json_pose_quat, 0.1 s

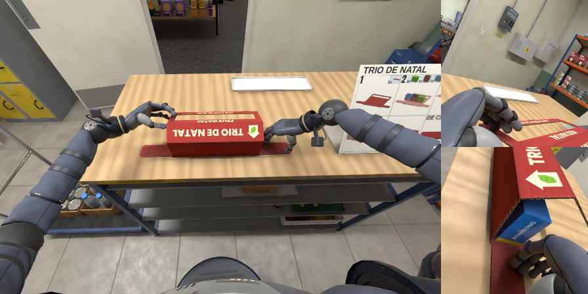R 523 -249 917, 1 1 -100, 48 88 1, 59, tips 16 10 124, 21 84 125, 4 84 125, -13 85 122, -27 86 109. L 580 124 1030, -20 -93 -30, -92 28 -26, 29, tips 12 -27 124, 21 -67 125, 4 -74 125, -12 -86 121, -28 -70 109. Base. Head -5 52. Camera 124 -6 1457, 61 -5 -79, -8 -100 0
{"right": {"position": [0.523, -0.249, 0.917], "rotation": [0.002, 0.250, 0.968, 0.003], "gripper": 0.059, "thumb": [0.016, 0.010, 0.124], "index": [0.021, 0.084, 0.125], "middle": [0.004, 0.084, 0.125], "ring": [-0.013, 0.085, 0.122], "little": [-0.027, 0.086, 0.109]}, "left": {"position": [0.580, 0.124, 1.030], "rotation": [0.404, 0.417, -0.690, 0.432], "gripper": 0.029, "thumb": [0.012, -0.027, 0.124], "index": [0.021, -0.067, 0.125], "middle": [0.004, -0.074, 0.125], "ring": [-0.012, -0.086, 0.121], "little": [-0.028, -0.070, 0.109]}, "base": [0.000, 0.000, 0.000], "head": [-0.082, 0.915]}

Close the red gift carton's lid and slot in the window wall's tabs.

{"right": {"position": [0.522, -0.251, 0.915], "rotation": [0.000, 0.250, 0.968, 0.000], "thumb": [0.015, 0.009, 0.125], "index": [0.021, 0.084, 0.126], "middle": [0.004, 0.084, 0.126], "ring": [-0.013, 0.084, 0.122], "little": [-0.027, 0.087, 0.109]}, "left": {"position": [0.583, 0.124, 1.019], "rotation": [0.481, 0.476, -0.637, 0.370], "gripper": 0.011, "thumb": [0.016, -0.043, 0.120], "index": [0.021, -0.059, 0.123], "middle": [0.004, -0.070, 0.124], "ring": [-0.012, -0.084, 0.121], "little": [-0.028, -0.071, 0.109]}}
